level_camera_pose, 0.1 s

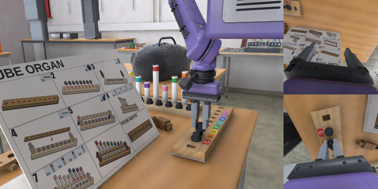R 160 265 640, 0 100 0, -87 0 50, 19. L -121 3 409, 0 100 0, -55 0 -83, 94. Base. Camera 330, -1 27 96, 100 2 0
R540566410500600500413500550019 L470501352500600500445500417094 B500500500

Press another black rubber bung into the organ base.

R540568410500600500413500550000
